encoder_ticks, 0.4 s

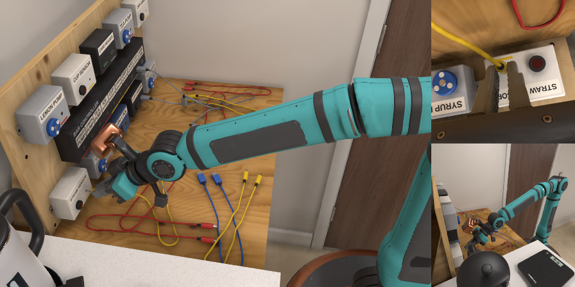R joints 21 -5 120 3 12 -3, 708 -251 56, 75 -28 -60, 36 93 1, 12. Camera 555 428 738, -13 -75 -65, -98 18 -1
2292,1997,3411,2082,2180,2014,12

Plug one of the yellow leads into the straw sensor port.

2289,1998,3412,2054,2174,2041,0
